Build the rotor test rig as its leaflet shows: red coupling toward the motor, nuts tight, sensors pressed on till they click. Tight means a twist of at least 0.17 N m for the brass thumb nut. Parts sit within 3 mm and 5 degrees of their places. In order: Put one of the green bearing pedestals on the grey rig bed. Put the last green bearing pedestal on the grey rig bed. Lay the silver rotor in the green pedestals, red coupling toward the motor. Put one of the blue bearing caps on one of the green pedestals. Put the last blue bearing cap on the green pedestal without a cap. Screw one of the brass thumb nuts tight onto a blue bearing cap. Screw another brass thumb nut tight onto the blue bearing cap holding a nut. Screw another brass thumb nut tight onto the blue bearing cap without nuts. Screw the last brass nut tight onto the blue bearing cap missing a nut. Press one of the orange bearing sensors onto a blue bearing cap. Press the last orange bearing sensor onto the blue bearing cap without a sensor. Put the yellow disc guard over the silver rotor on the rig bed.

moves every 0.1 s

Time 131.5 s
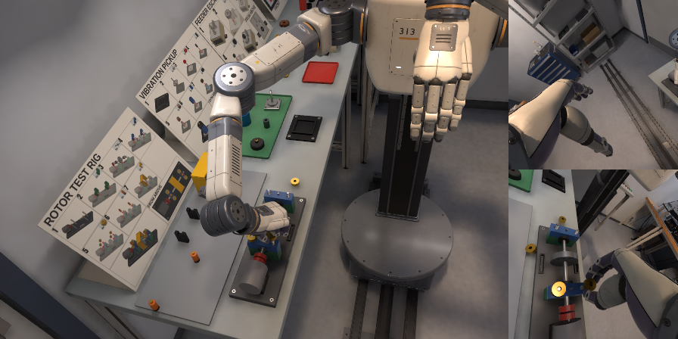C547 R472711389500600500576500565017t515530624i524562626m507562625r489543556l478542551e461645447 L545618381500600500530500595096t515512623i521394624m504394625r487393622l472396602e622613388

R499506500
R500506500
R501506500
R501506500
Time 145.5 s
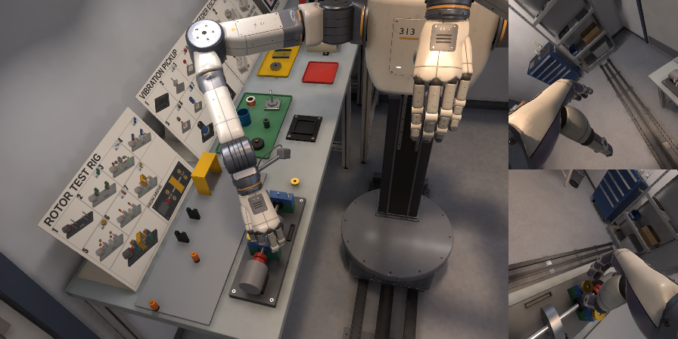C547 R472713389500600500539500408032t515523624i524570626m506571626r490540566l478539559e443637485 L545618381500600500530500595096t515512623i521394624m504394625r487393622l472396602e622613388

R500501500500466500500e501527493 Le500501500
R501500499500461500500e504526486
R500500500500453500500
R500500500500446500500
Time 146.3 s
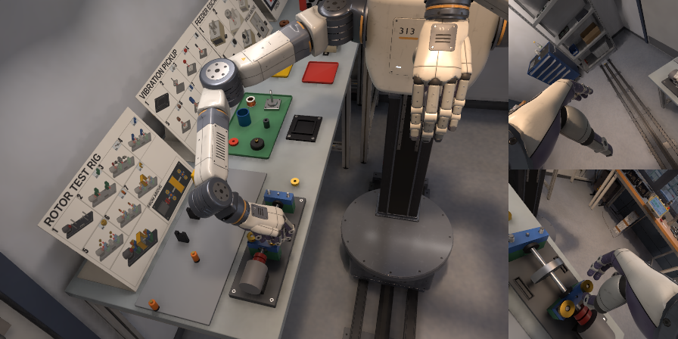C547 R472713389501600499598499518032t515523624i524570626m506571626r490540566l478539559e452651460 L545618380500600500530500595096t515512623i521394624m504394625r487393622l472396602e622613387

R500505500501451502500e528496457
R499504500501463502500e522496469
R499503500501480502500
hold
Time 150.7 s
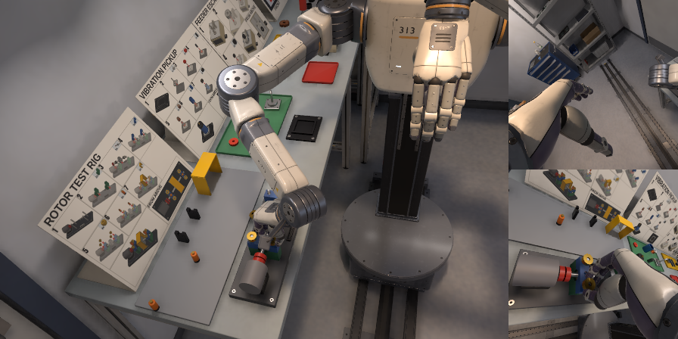C547 R472716390501600500428500569015t516530625i524562626m506559625r490543556l478542551e463646445 L545618381500600500530500595096t515512623i521394624m504394625r487393622l472396602e622613387

R500498497500498501500t502512497i499492498m500495498e502494497
R500496497500495500500t499500500i500499500m500500501e501489499 Le500500501
R500494497500487500500t500498500i500502500m500502500e497484502
R499493498500477500500t500496499i500503499m500504499e494483507
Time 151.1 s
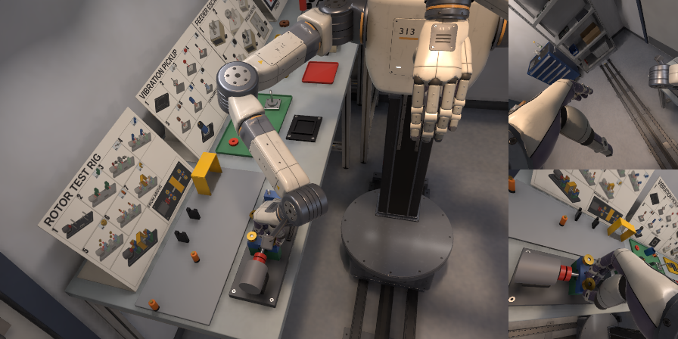C547 R472715389500600500423500563018t516529625i524564627m506561626r490543556l478542551e462642445 L545619381500600500530500595096t515512623i521394624m504394625r487393622l472396602e622613388

R500493498499461500500t500491500i500509499m500510499r500499502l500499501e487483516
R500495500500449500500t500494500i499509499m500510499r500500504l501498505e481483525
R500498501500443500500i499505500m500508499r500499503l500499503e477491532
R500499501500441501500i499500500m500502500r500498506l501498505
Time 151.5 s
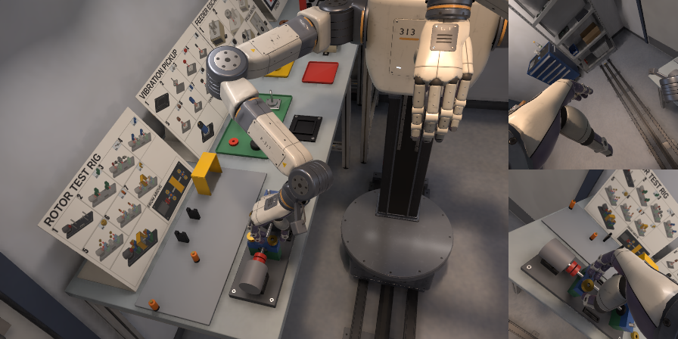C547 R472713389500600500400500505035t516522625i523573625m506572625r490542559l478541554e456636453 L545618380500600500530500595096t515512623i521394624m504394625r487393622l472396602e622613388

R500501501499441500500t499501500i500498500m500499500r500498505l500499504
R500500500499440500500r500499505e477495547
R499500500499441500500l500500502
R500499500500441500500
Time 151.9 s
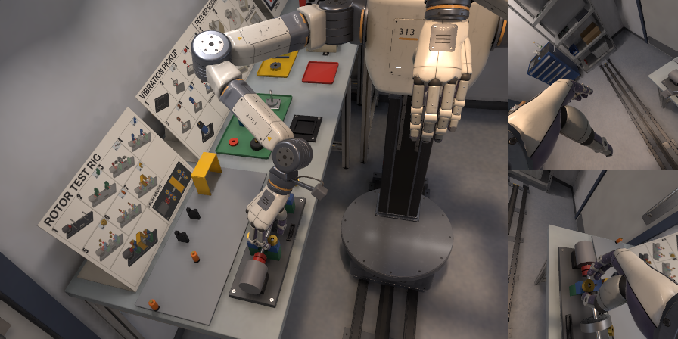C547 R472714389500600500429500429033t515523625i523571625m506571625r490540565l478539558e447635472 L545619380500600500530500595096t515512623i521394624m504394625r487393622l472396602e622613388

R499499501499448500500e488498539
R499500500499453499500
R499501500500458499500
R499500499500464499500
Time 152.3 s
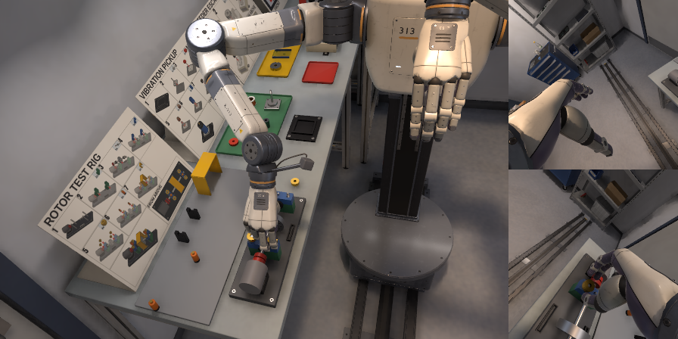C547 R472714390500600501489501401033t515523625i523571625m506571625r490540566l478539559e443634484 L545618381500600500530500595096t515512623i521394624m504394625r487393622l472396602e622613388

R498499499499469500500
R498500499499471500500
R498500499499471500500e499510501
R499500499500469500500e499520499
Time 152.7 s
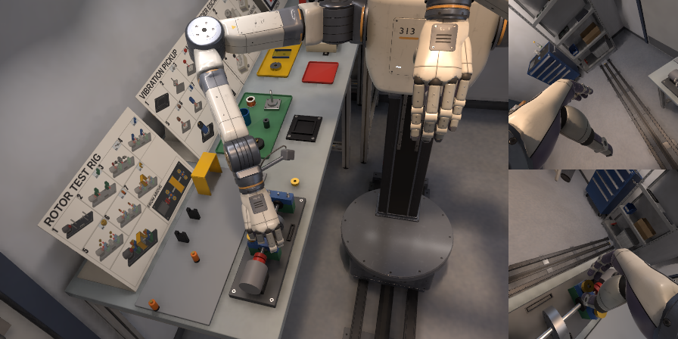C547 R472713389500600500531500405033t515523625i523571625m506571625r490540566l478539559e443634485 L545618381500600500530500595096t515512623i521394624m504394625r487393622l472396602e622613388

R500500500500468500500e499528498 Le499501500
R500500500500467500500e501528494 Le498500500
R499500500500461500500e504527486
R500501500500452500500
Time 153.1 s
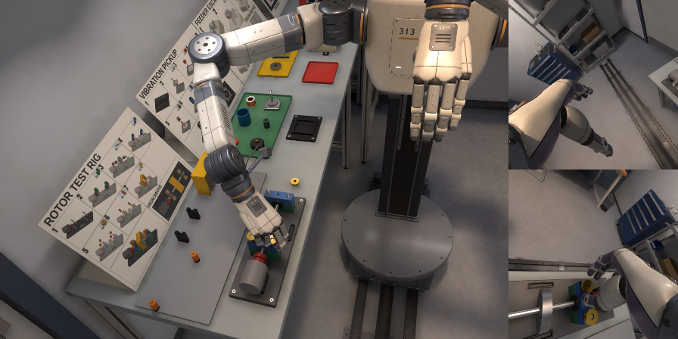C547 R472713389499600500570501429033t515523625i523571625m506571625r490540566l478539559e443645482 L545618381500600500530500595096t515512623i521394624m504394625r487393622l472396602e621613388

R501500499500445500500
R501500499500442500500e519509449
R501501499500441500500
R501502500500440500500e528500445
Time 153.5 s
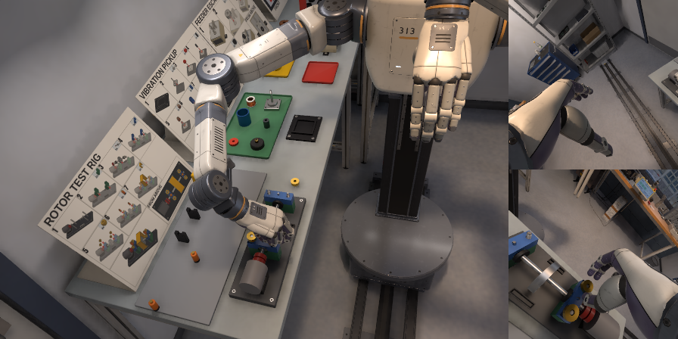C547 R472713389501600499600499499033t515523625i523571625m506571625r490540566l478539559e450650465 L545618380500600500530500595096t515512623i521394624m504394625r487393622l472396602e622613387

R501504500501444501500
R499504499501451502500e528497460
R499504500501466502500e520498473
R499503500500482502500e510497487
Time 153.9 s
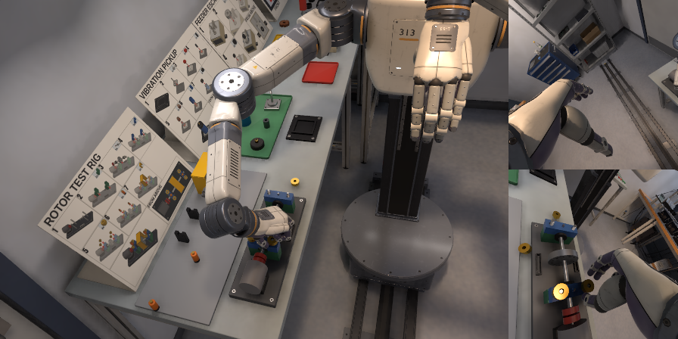C547 R472715389501600500579499561033t515523625i523571625m506571625r490540566l478539559e460650449 L545619380500600500530500595096t515512623i521394624m504394625r487393622l472396602e621614388

hold
hold
hold
R500501500t500506500i500495500m500496500
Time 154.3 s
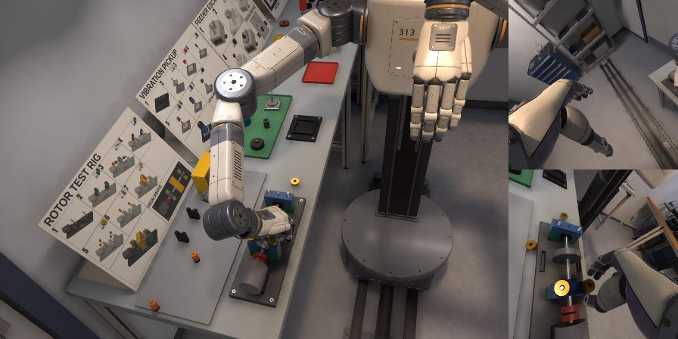C547 R472715389500600500576500565033t515523625i523571625m506571625r490540566l478539559e461649448 L545618381500600500530500595096t515512623i521394624m504394625r487393622l472396602e621614388

R500502500500501500500
R499502500500502500500t500505500i500495500m500496500
R499502500500504500500t501500500i500495500m500496500
R500501500500507500500i500495500m500496500
